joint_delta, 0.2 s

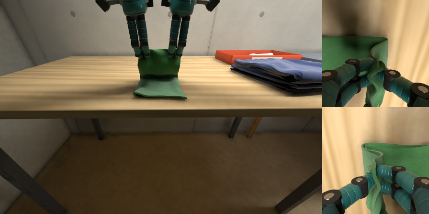R joints 115 47 -81 91 -94 75 70, 577 -37 104, 24 9 -97, -97 -1 -24, 0, tips 0 -7 146, 12 10 145, -12 10 146. L joints 112 49 -77 93 84 -78 -108, 575 51 102, 24 -8 -97, 97 4 24, 0, tips 0 8 145, 12 -9 145, -12 -8 146. Torso joints 405. Base. Head 0 32. Camera 188 0 154, 85 0 -53, 0 -100 0

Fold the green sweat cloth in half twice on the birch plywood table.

R500505497518487495515500t500530480i500479490m500474487 L498506498520487504516500t500470481i500523489m500524487 B500500500
